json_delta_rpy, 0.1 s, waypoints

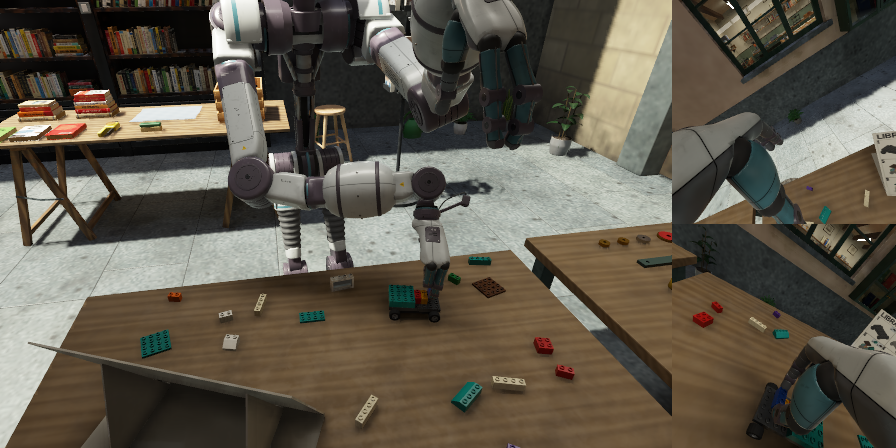R 642 164 80, 1 0 -100, 93 -36 1, 13, tips 22 35 153, 23 80 154, 9 56 78. L 859 43 573, 0 0 -100, -100 0 0, 119, tips 21 14 152, 30 -130 154, 6 -130 154. Base. Camera 1313 -267 723, -83 23 -52, 27 96 -1

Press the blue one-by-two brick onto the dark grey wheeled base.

{"right": {"position": {"x": -1.9, "y": 0.5, "z": -14.0}, "rotation": {"roll": 0.0, "pitch": -0.2, "yaw": -0.2}, "grip": 0.00, "thumb": {"thumb_x": 3.0, "thumb_y": 25.8, "thumb_z": -8.1}, "index": {"index_x": 3.9, "index_y": -24.7, "index_z": -8.9}, "middle": {"middle_x": 0.0, "middle_y": -0.2, "middle_z": 0.2}}, "left": {"position": {"x": 0.2, "y": -0.8, "z": -0.8}, "rotation": {"roll": 0.1, "pitch": -0.1, "yaw": 0.1}, "thumb": {"thumb_x": -0.1, "thumb_y": 0.0, "thumb_z": 0.0}}, "base": {"forward": 0.0, "left": 0.1, "turn_left": 0.0}}
